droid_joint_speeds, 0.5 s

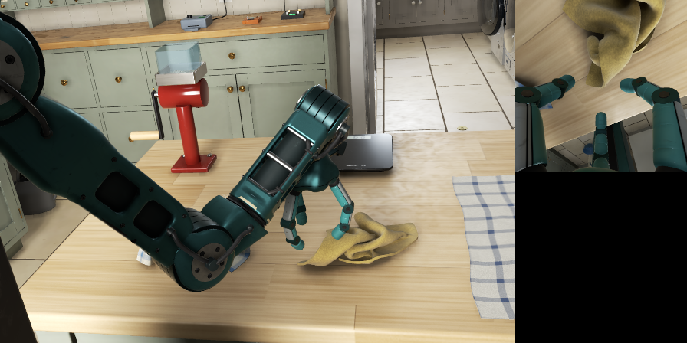R joints 43 26 98 40 -106 125, 449 -248 963, 0 0 -100, -86 -50 0, 69, tips 0 -50 153, 34 20 153, -34 20 153. Torso joints 731. Camera -380 -378 1466, 88 23 -41, 20 -97 -11

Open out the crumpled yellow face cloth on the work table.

[0.00, -0.03, -0.03, -0.01, 0.05, -0.04, 0.76, 0.000, 0.042, -0.002, -0.013, -0.008, -0.002, 0.013, -0.008, -0.002, 0.000]
